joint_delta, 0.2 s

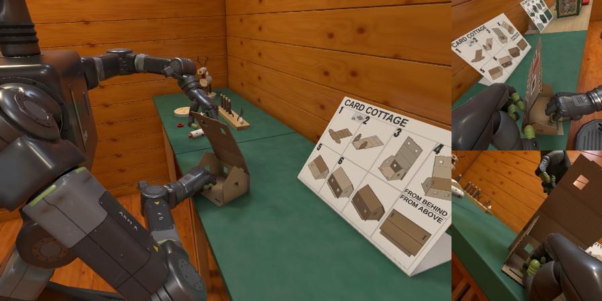R joints 35 22 -93 111 -49 -61 88, 360 95 11, 59 35 -73, 62 38 69, 0, tips 21 44 81, 17 48 125, 6 44 74, -10 40 66, -22 39 60. L joints 89 69 -90 123 100 -49 11, 371 160 176, -24 -24 -94, -71 70 0, 15, tips 17 -26 107, 17 -68 107, 6 -44 74, -10 -40 66, -21 -39 60. Torso joints 294. Base. Camera 197 -636 503, 27 86 -44, 95 -32 -4

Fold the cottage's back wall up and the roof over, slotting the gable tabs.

R498500498492501502503500t500500500i502490496m500500500r500500500l500500500 L477490458492466549489501t500501500i500500501m500500501r500500500l500500500 B500500500
